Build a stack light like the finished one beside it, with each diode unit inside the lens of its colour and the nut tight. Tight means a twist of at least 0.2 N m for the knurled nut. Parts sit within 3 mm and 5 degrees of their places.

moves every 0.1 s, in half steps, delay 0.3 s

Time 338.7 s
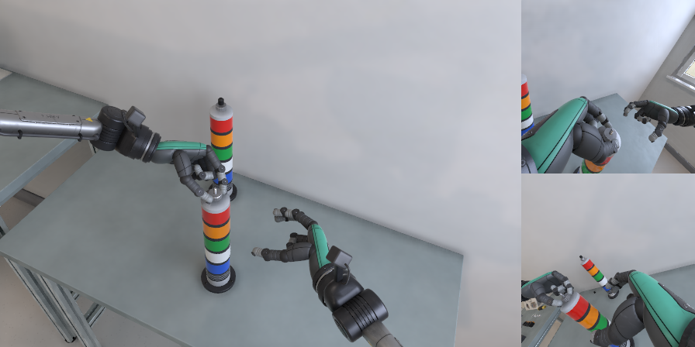C546 R511654359415531542545501589077t515501625i524593625m506592625r490540566l479539559e567618240 L484645376554558439425500434010t516471624i515437625m507455562r490457555l478458551e388580337

Re497494501 L504498505500536500500e548548513
L504500505500536500500
L504496505500534500500e570546504
L504502505498530499500
L501500505500524500500
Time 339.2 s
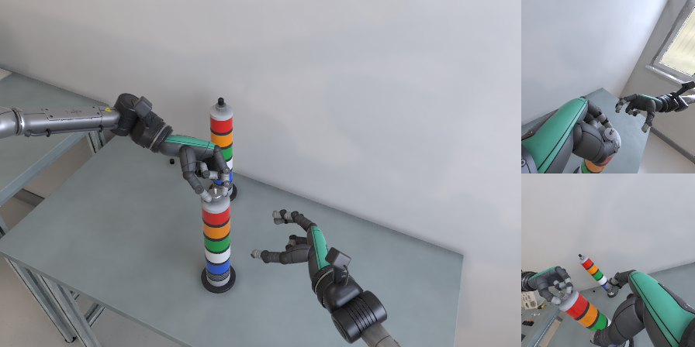C546 R511654359415530542545501589077t515501625i524593625m506592625r490540566l479539559e568620240 L485645376536558427410500456011t516472624i515438625m507455562r490457555l478458551e397588340

L502500504500516500500
hold
hold
hold
hold
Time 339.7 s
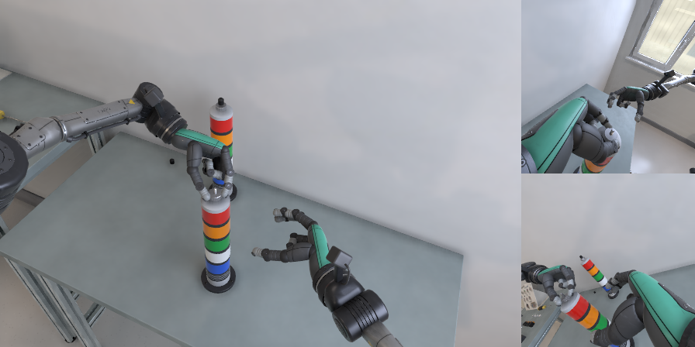C546 R511654359415530542545501589077t515501625i524593625m506592625r490540566l479539559e568618240 L485645376520558421403500475011t516472625i515438625m507455562r490457555l478458551e413598339

Lt500488497i502510497
Lt500499500i500501500
Lt500501500i500499500
Lt500501500i500499500
Lt500501500i500498500
Lt500502500i500498500
Lt499507499i499491500m500501504r500501502l500501501
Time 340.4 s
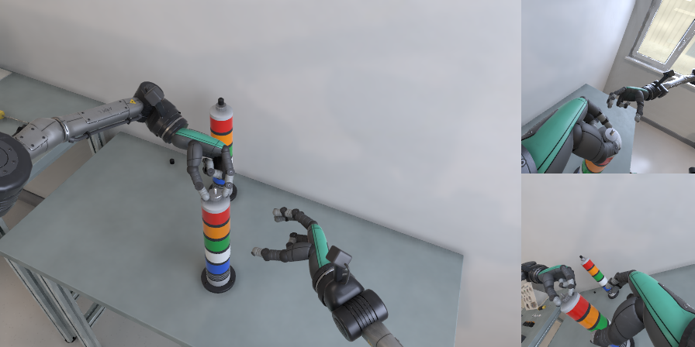C546 R510654359415531542545501589077t515501625i524593625m506592625r490540566l479539559e568618240 L485645376520558421403500475014t517475625i515437625m507455562r490457555l478458551e414599339

Lt499509499i500489500m500501506r500502506l501502505
Lt499506500i500491500m500500507r500501504l500501504
Lt499502500m500500506r500501507l500501503
Lm500500505r500501505l501502503
Lm500501504l501502503
Lr500500502
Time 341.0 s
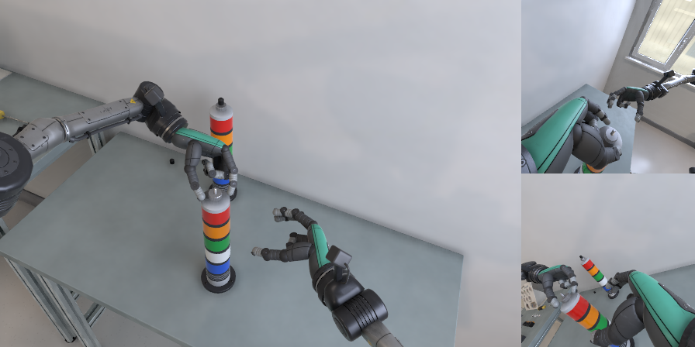C546 R511654359415531542545501589077t515501625i524593625m506592625r490540566l479539559e568618240 L485645376520558421403500475027t516483624i515425625m507456568r490459560l479460554e414599339

Ll500500501
Lr500500501l500499501
hold
Ll500499501
L498498499500496500500l500500501
L496498500500484500500
L493500500500470500500
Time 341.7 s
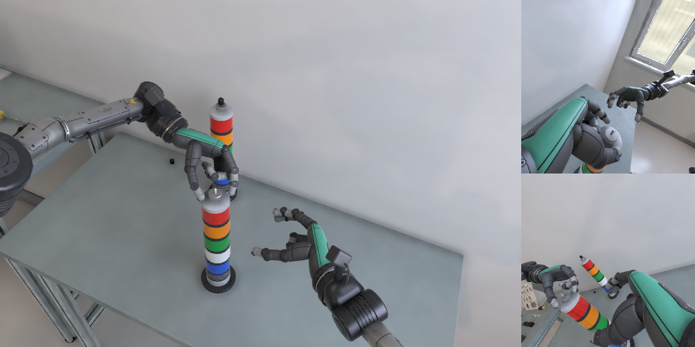C546 R510654359415531542545501589077t515501625i524593625m506592625r490540566l479539559e568618240 L485645376520558421403500475028t515483624i515424625m507457574r490460566l479461559e414599339

L492498498500460500500
L491498495500450500500
L491496495501442498500
L492496493501438498500
L492498490500438500500
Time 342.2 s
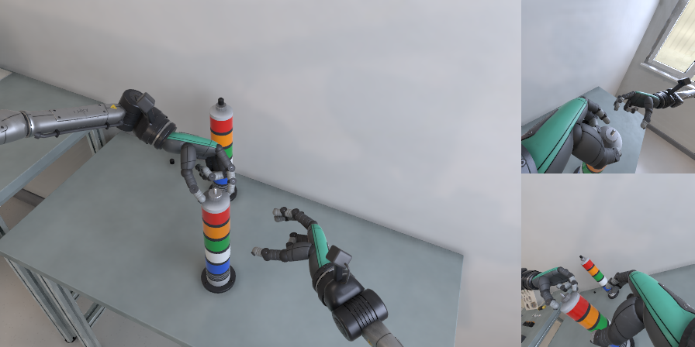C546 R510654359415531542545501589077t515501625i524593625m506592625r490540566l479539559e568618240 L485645376538557427411500454028t515483624i515424625m507457574r490460566l479461559e399592340

L495498490502438501500
L496498491502436501500
L498498492500436500500
L499502490500438500500e467518485
Re500500500 L500502488500438500500e473546491
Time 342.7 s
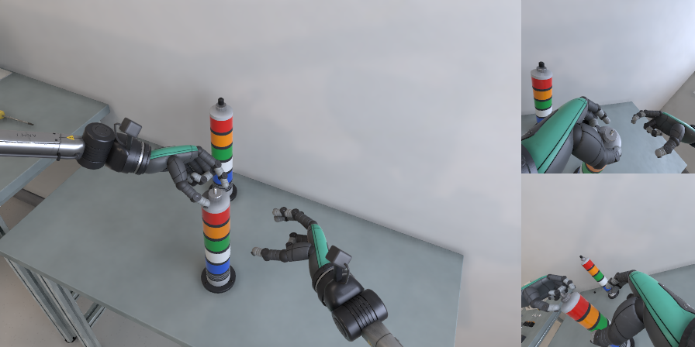C546 R510654359415531542545501589077t515501625i524593625m506592625r490540566l479539559e568618240 L484645376571558459449501414028t515483624i515424625m507457574r490460566l479461559e375584334

L497508489499438502500e488560500
L500494493502438501500e509552508
L500508488499438502500
L505496491501438498500e554536527
L507506492502444501500e562548528
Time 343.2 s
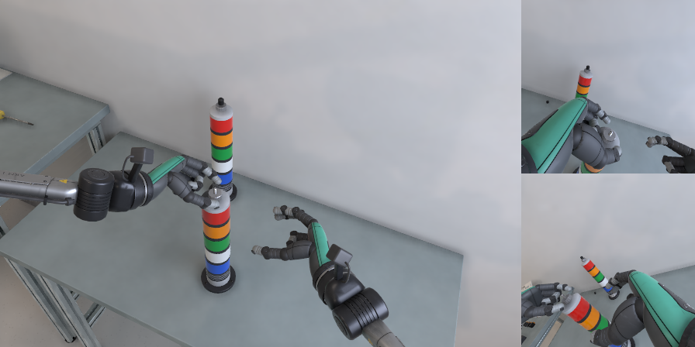C546 R510654359415531542545500589077t515501625i524593625m506592625r490540566l479539559e568618240 L484645375582557503504501400028t515483624i515424625m507457574r490460566l479461559e367590330

L508504495502452501500e561552523
L505498499501462498500e554542516
L502504497500474500500
L503502499500486500500
hold
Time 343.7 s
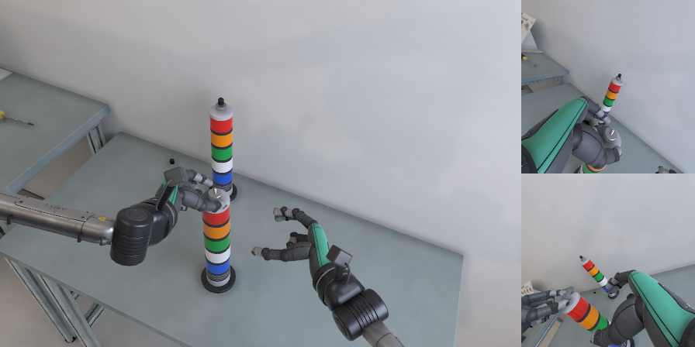C546 R511654359415530542545501589077t515501625i524593625m506592625r490540566l479539559e567617240 L484645374570558542550501414028t515483624i515424625m507457574r490460566l479461559e379601336

hold
L501500498
Lt500495500i500505500
hold
Lt500495500i500505500
Lt500496500i500505500
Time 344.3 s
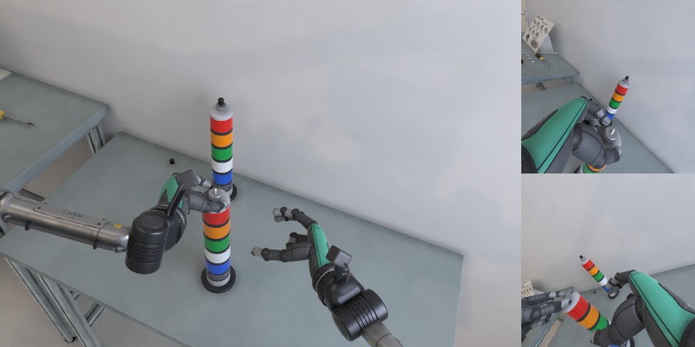C546 R510654359415531542545501589077t515501625i524593625m506592625r490540566l479539559e568618240 L484645374566558548558501418027t515483624i515424625m507457574r490460566l479461559e384605337

Lt500496500i500505500
Lt500496500i500505500
Lt500496500i500505500
Lt500496500i500501500
Lt500495500
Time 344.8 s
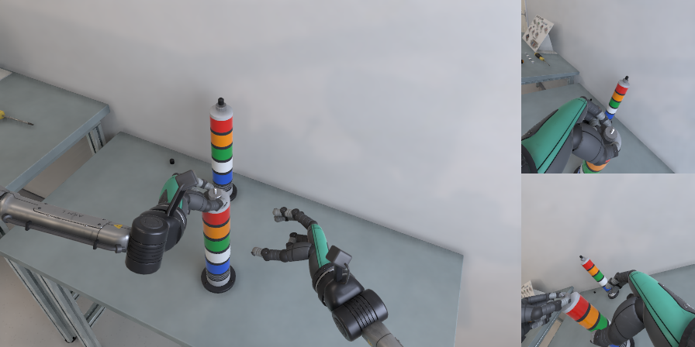C546 R510654359415531542545501589077t515501625i524593625m506592625r490540566l479539559e568618240 L484645374566558548558501418016t515475624i515432625m507457574r490460566l479461559e384605337

Lt500495500
L500500500500504500500t500495498i501509498r500500499e491510495
L498500503500512500500t501488496i502517495m500500497r500500497l500500498e477516488
L497500505500522500500t501482494i503523493l501500497
L495500504500532500500t502481494i503521493m500500497r500500497
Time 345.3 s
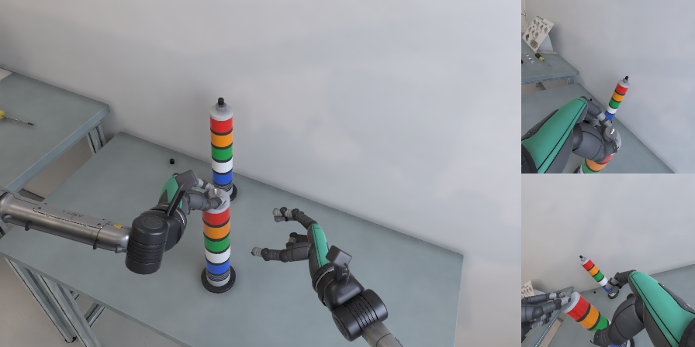C546 R510654359415531542545501589077t515501625i524593625m506592625r490540566l479539559e568618240 L484645374567558547558501418011t515471625i515433626m507457574r490460566l479461559e384605337

L497500505500538500500m500500497r500500497l501499497
L497500505500544500500i503519494m500500497
L497500505500548500500m500500497r500500497l500500498
L499500506500548500500m500500497l500500498
L499500506498548499500i503519493m500500497r500499497l500500498
